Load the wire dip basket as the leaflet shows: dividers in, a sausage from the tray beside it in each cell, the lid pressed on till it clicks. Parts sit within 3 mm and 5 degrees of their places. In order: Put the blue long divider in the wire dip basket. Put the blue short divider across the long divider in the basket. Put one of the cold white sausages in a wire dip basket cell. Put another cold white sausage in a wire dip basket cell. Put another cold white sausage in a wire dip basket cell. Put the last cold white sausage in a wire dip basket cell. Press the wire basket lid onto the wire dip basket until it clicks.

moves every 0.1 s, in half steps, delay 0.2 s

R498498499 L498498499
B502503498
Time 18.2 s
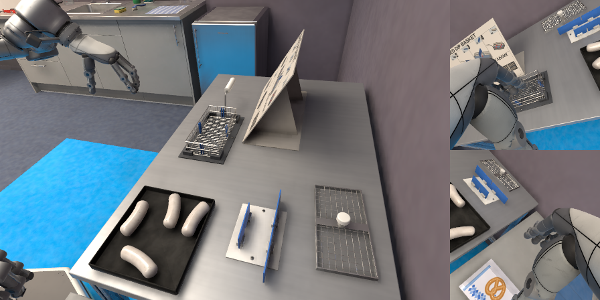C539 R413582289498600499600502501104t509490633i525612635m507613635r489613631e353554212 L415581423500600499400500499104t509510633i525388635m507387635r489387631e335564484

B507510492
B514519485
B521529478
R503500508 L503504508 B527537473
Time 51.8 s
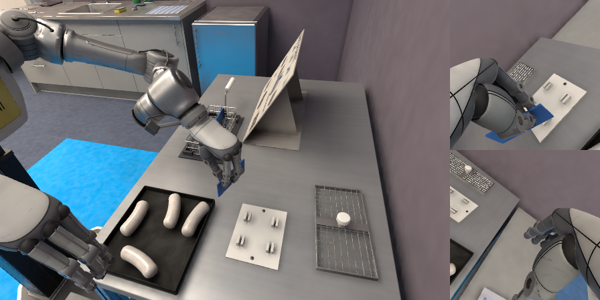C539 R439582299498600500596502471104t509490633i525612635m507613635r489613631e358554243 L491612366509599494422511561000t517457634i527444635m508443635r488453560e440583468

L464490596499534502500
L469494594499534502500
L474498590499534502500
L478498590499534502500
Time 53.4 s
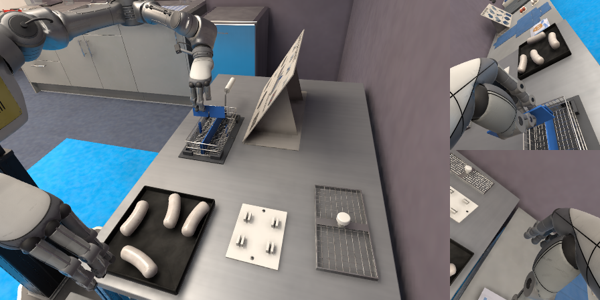C539 R439582299498600500596502471104t509490633i525612635m507613635r489613631e359554243 L474609442499599488511511599000t517457634i529446635m508442635r488453560e409551523

L504536536502516501500t507473488
L504536527502512501500t507473488e512516490
Lt507473488e508508493
Lt508473488
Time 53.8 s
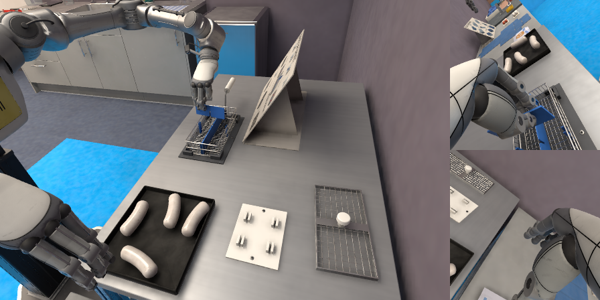C539 R439582299498600500596502471104t509490633i525612635m507613635r489613631e359554243 L475616450497599489524512596000t517457634i529446635m509442635r488453560e410555522

Lt508473487
Lt508473487
Lt508473487
Lt508473487i492514493
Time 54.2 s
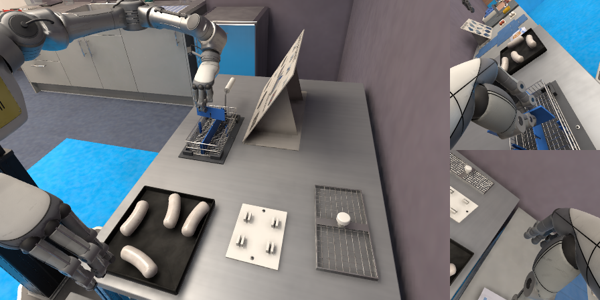C539 R439582299498600500596502471104t509490633i525612635m507613635r489613631e359554243 L475616450497599489524511596000t517457634i529446635m509442635r488453560e410555522

L497500496t509472487
Lt509473487
Lt509473487i498515493
Lt509473488
Lt509473488
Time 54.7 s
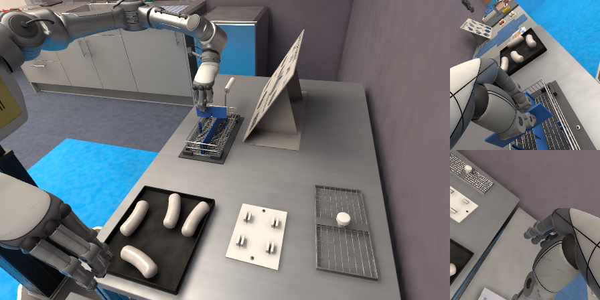C539 R439582299498600500596502471104t509490633i525612635m507613635r489613631e359554243 L475617450497599489524511596000t517457634i522444635m508444634r488453560e410555522

Lt509473487
L498504499501504498500t509473487
L498510499499508497500t509473487
L500512500498508499500t509473487
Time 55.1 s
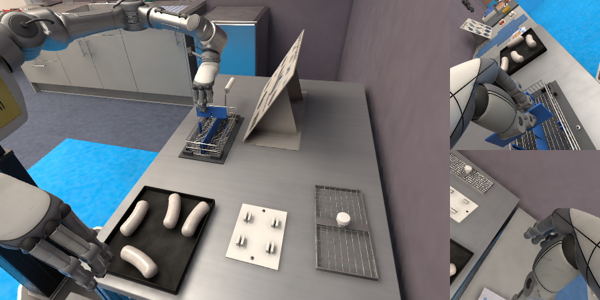C539 R439582299498600500596502471104t509490633i525612635m507613635r489613631e359554243 L475617450497599490525511596000t517457634i524444635m509444634r488453560e411556521

L500512500500508500500t509473487
L498514499503510499500t509473487m497512493
L496512498501508498500t508473487
L496506498t508473487
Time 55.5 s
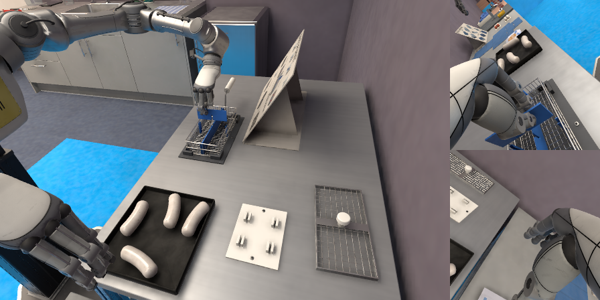C539 R439582299498600500596502471104t509490633i525612635m507613635r489613631e359554243 L476621450497599490532511594000t517457634i524444635m508444634r488453560e412559520

L496500500500502500500t508473487
Lt508473488
Lt508473488i497515494
Lt508473488
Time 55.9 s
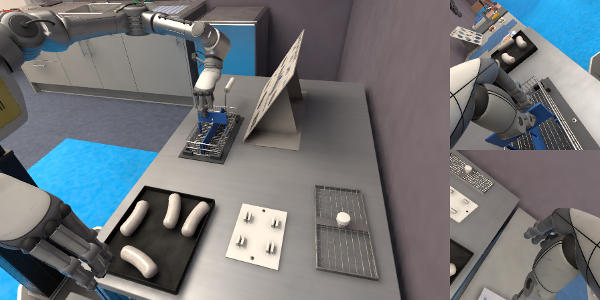C539 R439582299498600500596502471104t509490633i525612635m507613635r489613631e359554243 L475622450497599489534511593000t517457634i524444635m508444635r488453560e413560519

L497500501500498500500t508473487
L498502504t508474488i498516493
L496502503501498498500t508474488
L498504499499498497500t508474488
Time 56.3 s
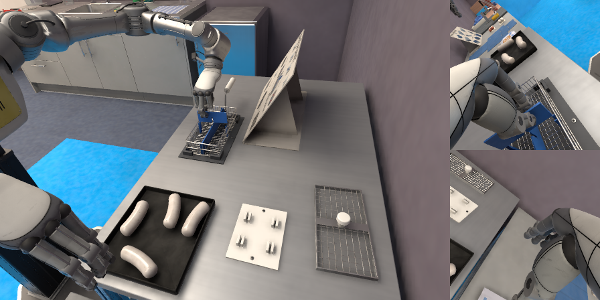C539 R439582299498600500596502471104t509490633i525612635m507613635r489613631e359554243 L475622450497599489533511594000t517457634i523443636m508444634r488453560e412560520

L497506496498498499500t508474488m498511494
L497506496t508474488
L498506499t507474488
L498508499t507474488
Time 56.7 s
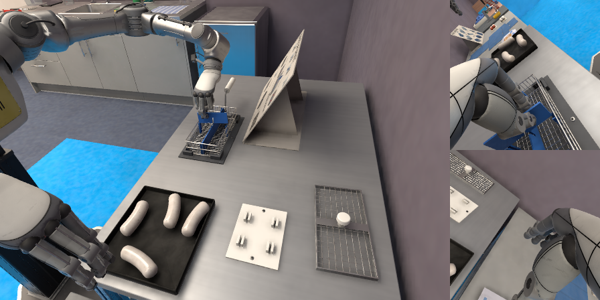C539 R439582299498600500596502471104t509490633i525612635m507613635r489613631e359554243 L475624450498599489532511594000t517457634i522443636m507444634r488453560e412560520

L498510499t507474488m499510495
L498508499t507474488
L498508499
hold
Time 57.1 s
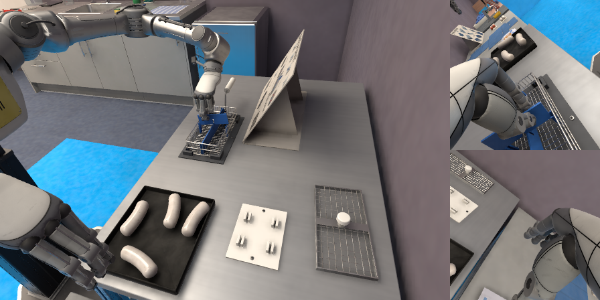C539 R439582299498600500596502471104t509490633i525612635m507613635r489613631e359554243 L475625450498599489532511594000t517456634i522443636m506444634r488453560e412561520

hold
hold
L500498500t505475489i500518492m501509496
L500494500
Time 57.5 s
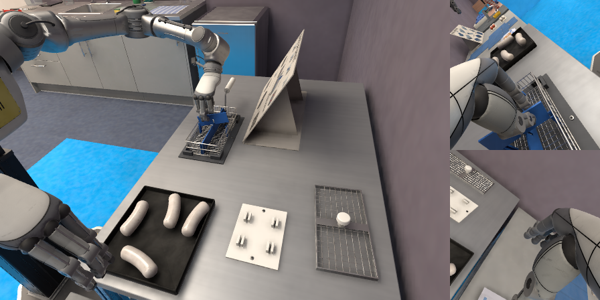C539 R439582299498600500596502471104t509490633i525612635m507613635r489613631e359554243 L475626450498599489532511594000t518456633i522442636m505444634r488453560e412562519

L497492501i498516493m500510495
L496490500501502503500t505474488i493510496m498513493
L496490500500506504500
L498490499499508506500i495512495m499512494
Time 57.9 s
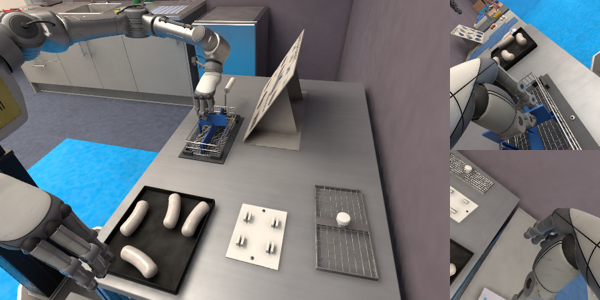C539 R439582299498600500596502471104t509490633i525612635m507613635r489613631e359554243 L475624450497599489532511594000t517457634i528444636m506443635r488453560e412561519

L500494500499508506500i495515494m501509495
L497496501499506506500
L496494503499506506500
L497494501497508505500i496515493m500510494
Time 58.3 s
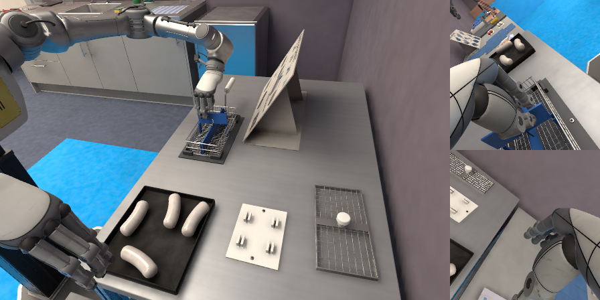C539 R439582299498600500596502471104t509490633i525612635m507613635r489613631e359554243 L475624450492599488536514592000t517457634i527443636m505444635r488453560e415562517

L497496501497508505500
L497496501500506504500
L497498501501504503500m499512494
hold
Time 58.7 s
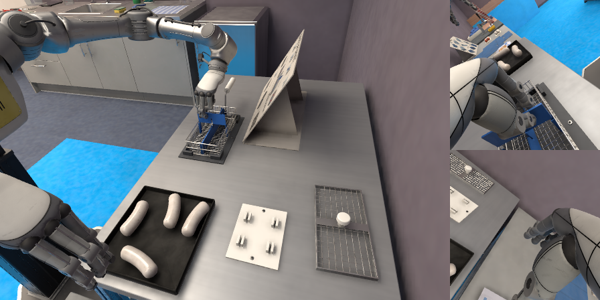C539 R439582299498600500596502471104t509490633i525612635m507613635r489613631e359554243 L475623451488598487541517590000t517456634i527444636m507443635r488453560e417564515

hold
hold
hold
hold
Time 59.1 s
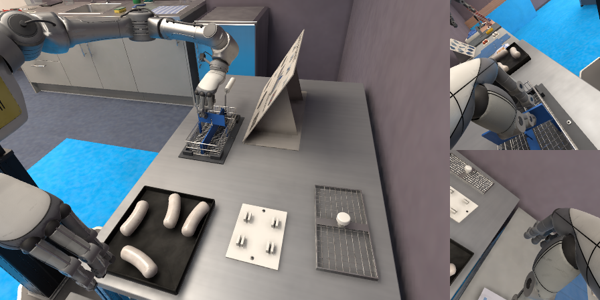C539 R439582299498600500596502471104t509490633i525612635m507613635r489613631e359554243 L475623451487598488542517589000t517456634i527444636m508443635r488453560e417564515

L496498500
hold
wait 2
L497498501500496500500
L497498501500492500500
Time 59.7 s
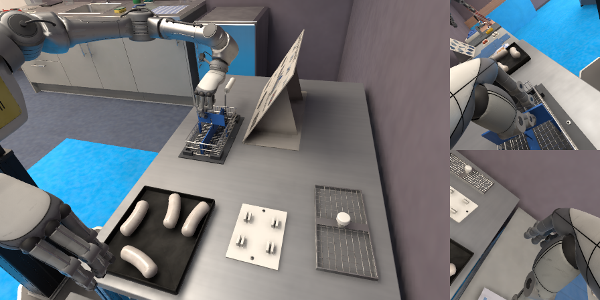C539 R439582299498600500596502471104t509490633i525612635m507613635r489613631e359554243 L475623451487598488542517589000t517457634i527444636m508443635r488453560e417564515

L496498498501492498500
L496498498501492498500
L497498501501490498500t506475489m498513493
L496496503501492498500
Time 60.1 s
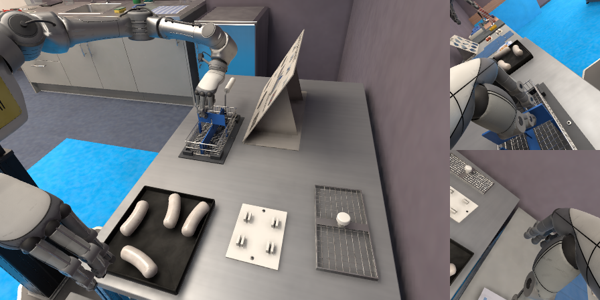C539 R439582299498600500596502471104t509490633i525612635m507613635r489613631e359554243 L475623451488598487537516591000t517457634i527444636m508443635r488453560e415563516

L496496500501492498500
L496498500501492498500e498492504
L497498501500492500500
L498498499500492500500
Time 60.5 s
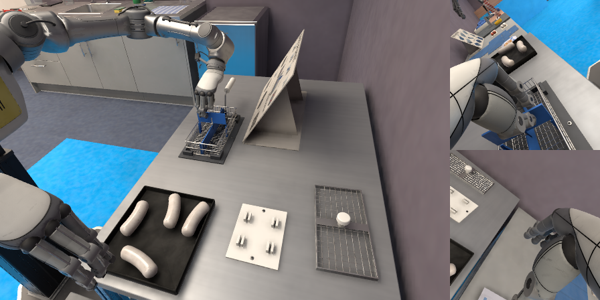C539 R439582299498600500596502471104t509490633i525612635m507613635r489613631e359554243 L475623451490599487531515594000t517457634i527444636m507443635r488453560e413561518

hold
L497498501501498498500
Lt506475488i494515493m499512493
Lt506475488
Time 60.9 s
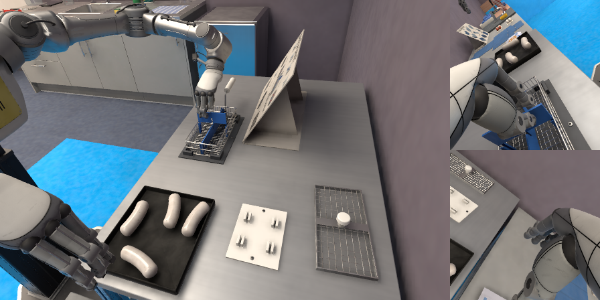C539 R439582299498600500596502471104t509490633i525612635m507613635r489613631e359554243 L475623451491599487527515595000t517457634i527444636m507443635r488453560e413560519

L496498498t506475489
L497498496
L497498496t506475489i498518492
L497498496
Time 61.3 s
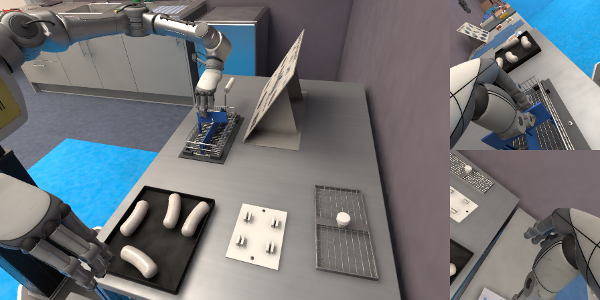C539 R439582299498600500596502471104t509490633i525612635m507613635r489613631e359554243 L475623451491599487527515595000t517456633i523443636m507444635r488453560e413560519

L497498496
Lt506474488i493511495
hold
Lt507474488i493511495m498513493
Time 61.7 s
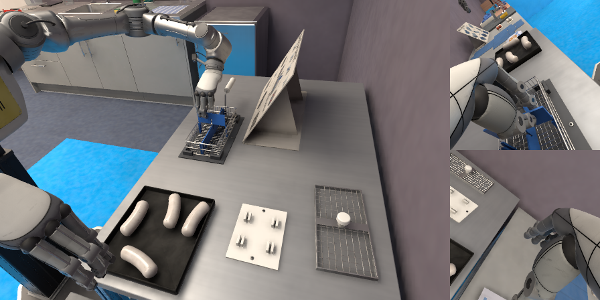C539 R439582299498600500596502471104t509490633i525612635m507613635r489613631e359554243 L475623450491599487527515595000t517457634i530446635m507442635r488453560e413560519

Lt507474488i494514494
Lt507474488
L498498499502498501500t507474489i495516493m501510495
L499498497504496502500t507474488
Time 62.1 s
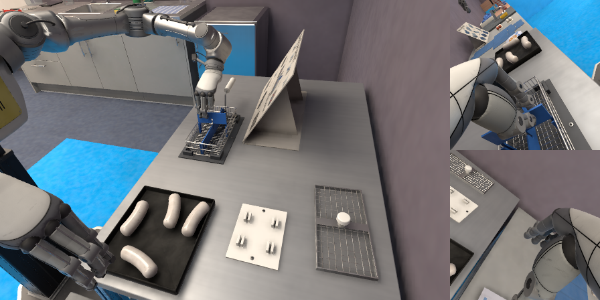C539 R439582299498600500596502471104t509490633i525612635m507613635r489613631e359554243 L475623450491599487527515595000t517457634i527443636m504444635r488453560e413560519

L499498497504496502500t507474489
L500498500504498502500t506475489m500511494
L500498500504498502500t506475488
L498498499504496500500t507475488
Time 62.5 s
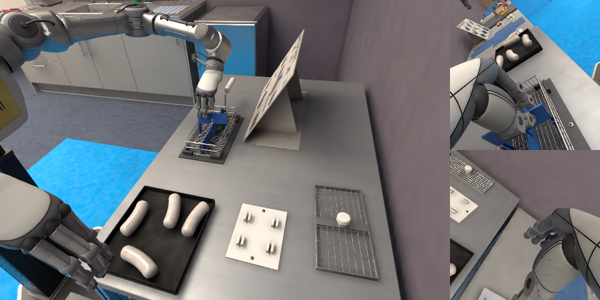C539 R439582299498600500596502471104t509490633i525612635m507613635r489613631e359554243 L475623451489599490524513596000t517457634i527444636m507443635r488453560e413560519

L499498497506496501500t507474488m498512493
Lt507475488i494516492
L498498499502498501500t507475488
Lt507475488m501510494
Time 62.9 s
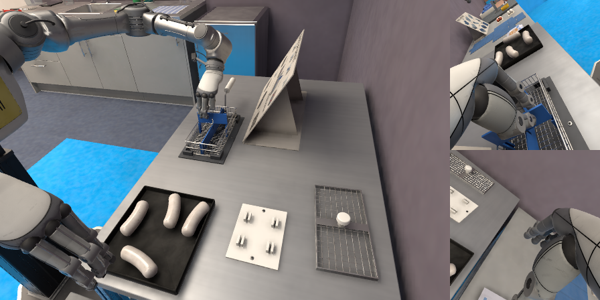C539 R439582299498600500596502471104t509490633i525612635m507613635r489613631e359554243 L476623450489599493522510597000t517457634i527444636m506443635r488453560e414560518

Lt506475489i499519492m502508496
hold
Lt505478491i501517493m500507496
Lt504481493m499506497
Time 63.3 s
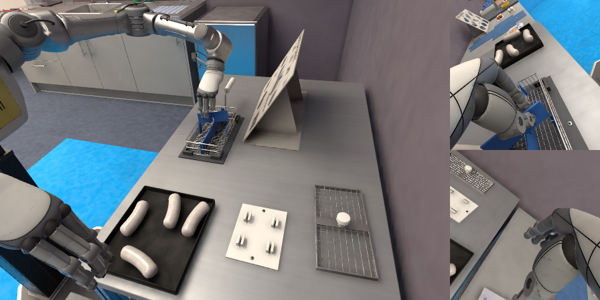C539 R439582299498600500596502471104t509490633i525612635m507613635r489613631e359554243 L476623451488599493521509597000t518456633i519442636m506445634r488453560e414560518

Lt504484494i504514494m499505497
Lt503485495i503513495m499504498
Lt503486495i501511495m500504498
Lt503487495i498508496
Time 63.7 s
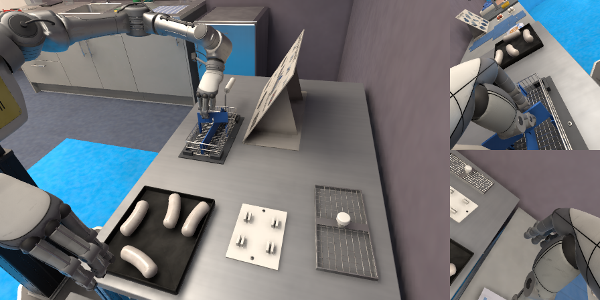C539 R439582299498600500596502471104t509490633i525612635m507613635r489613631e359554243 L476623451488599493521509597000t517457634i525444635m506443635r488453560e414560518

Lt503487495i498507497
Lt503488496
hold
hold
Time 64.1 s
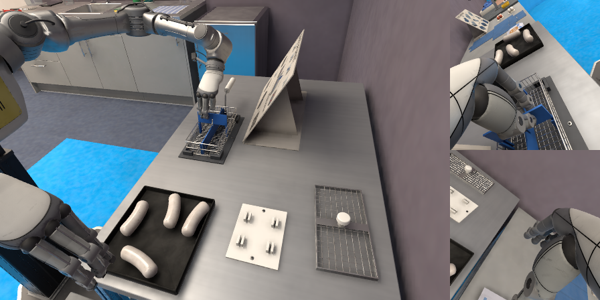C539 R439582299498600500596502471104t509490633i525612635m507613635r489613631e359554243 L476623451488599493521509597000t517458634i525444635m507442635r488453560e414560518

hold
Lt502488496i498507497
hold
hold
Lt502489496
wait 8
Li499506498
hold
hold
hold
hold
L497498496501502498500
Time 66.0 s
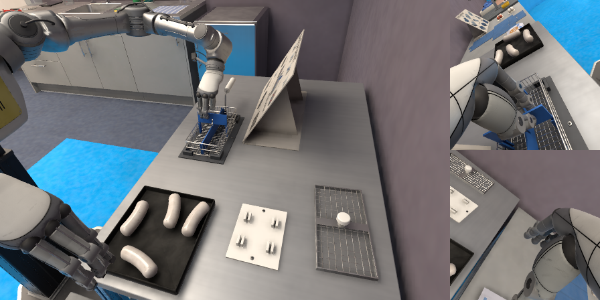C539 R439582299498600500596502471104t509490633i525612635m507613635r489613631e359554243 L476623451488599493521509597000t517458634i526444635m507442635r488453560e414560518

L497498496501504498500
L497498496
L497500496500502500500
L496502498501502498500
L498502499
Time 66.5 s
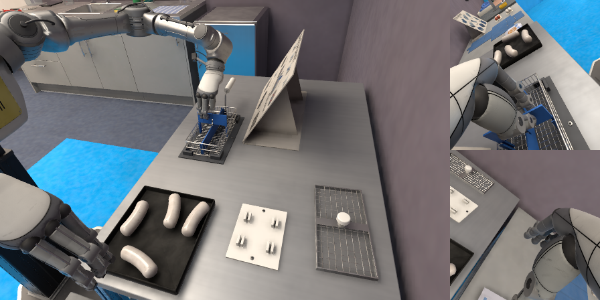C539 R439582299498600500596502471104t509490633i525612635m507613635r489613631e359554243 L476623450489599494523509597000t517458634i526444635m507442635r488453560e414560518

L498502499501500498500
L496504498
L496504500501500498500
L496504500
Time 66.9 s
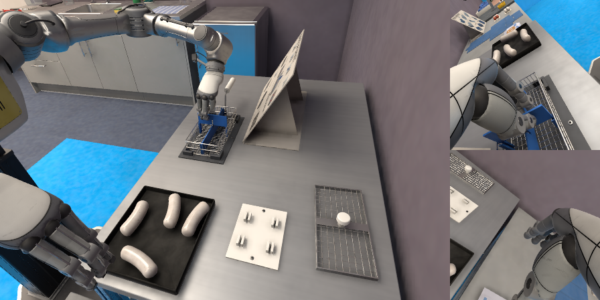C539 R439582299498600500596502471104t509490633i525612635m507613635r489613631e359554243 L476625450490599494524508597000t517458634i526444635m507442635r488453560e414560518

L498502499499500497500
hold
hold
hold
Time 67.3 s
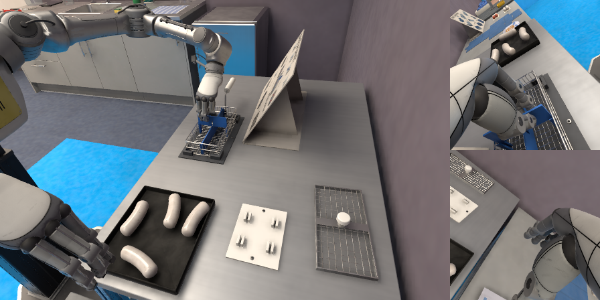C539 R439582299498600500596502471104t509490633i525612635m507613635r489613631e359554243 L476626450491599494524508597000t517458634i526444635m507442635r488453560e414561518

L496502500
L496506500
L498508499
L498508499
L497508501
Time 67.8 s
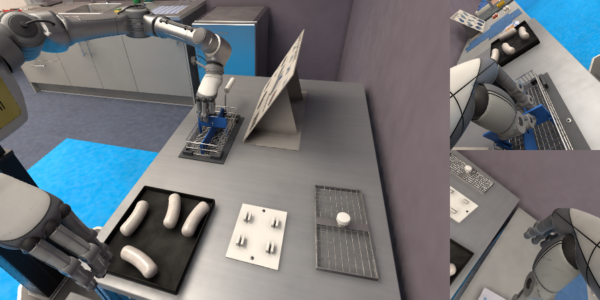C539 R439582299498600500596502471104t509490633i525612635m507613635r489613631e359554243 L475627450491599494524508597000t517458634i526444635m507442635r488453560e414562518

L497508501498500499500
L497506501
L497506501
L498506499
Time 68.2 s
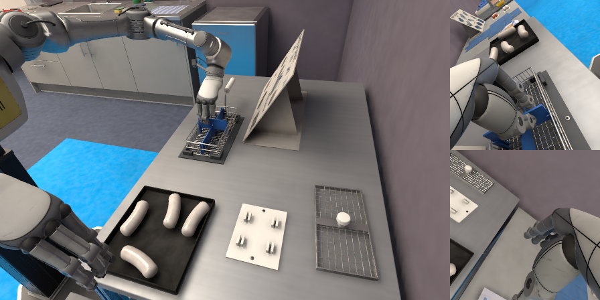C539 R439582299498600500596502471104t509490633i525612635m507613635r489613631e359554243 L475629450491599493524509597000t517458634i526444635m507442635r488453560e414563518

L498508499
L498508499
L498506499
hold
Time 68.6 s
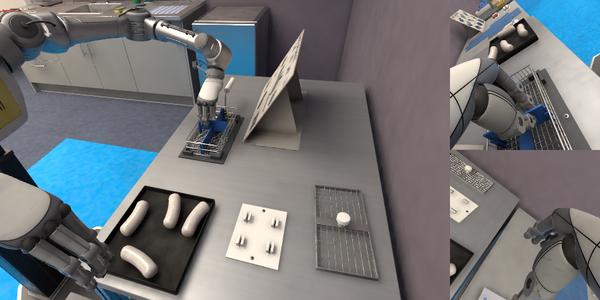C539 R439582299498600500596502471104t509490633i525612635m507613635r489613631e359554243 L476631450491599493524509597000t517458634i526444635m507442635r488453560e414564518

hold
Lt501489497
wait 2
L498498499
L498500499
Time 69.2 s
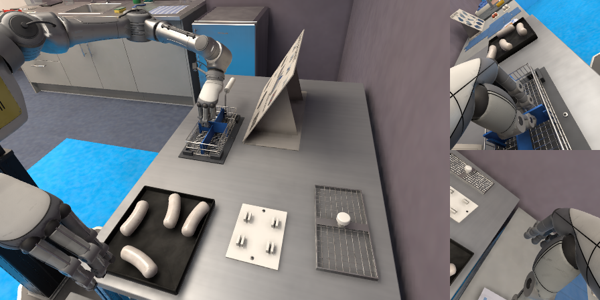C539 R439582299498600500596502471104t509490633i525612635m507613635r489613631e359554243 L476632450491599493524509597000t517458634i526444636m507442635r488453560e414564518

L498504499
L498508499
L496506500t501489496
L497504501
